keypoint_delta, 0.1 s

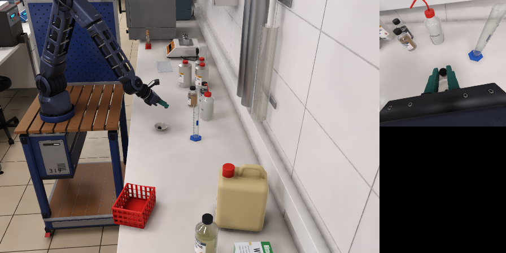R -126 856 1670, 68 65 34, 44 0 -90, 19. Camera 1843, 0 51 86, 100 -1 0

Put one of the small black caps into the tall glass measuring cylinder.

R512451501519497476506497482
